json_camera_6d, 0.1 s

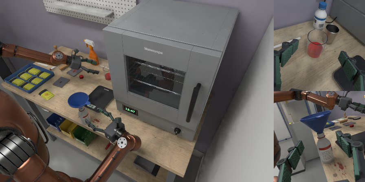R -230 137 995, -78 -42 47, 63 -56 55, 86. L -302 -174 1340, 82 17 55, 30 69 -66, 104. Camera 933, -3 -72 -70
{"right": {"position": [-0.230, 0.137, 0.995], "rotation": [-0.029, -0.717, -0.697, 0.628, -0.556, 0.545], "gripper": 0.086}, "left": {"position": [-0.302, -0.174, 1.340], "rotation": [0.489, -0.700, -0.520, 0.296, 0.694, -0.656], "gripper": 0.104}}

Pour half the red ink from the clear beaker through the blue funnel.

{"right": {"position": [-0.230, 0.137, 0.995], "rotation": [-0.030, -0.716, -0.698, 0.627, -0.557, 0.544], "gripper": 0.086}, "left": {"position": [-0.291, -0.170, 1.353], "rotation": [0.436, -0.765, -0.474, 0.394, 0.636, -0.664], "gripper": 0.104}}
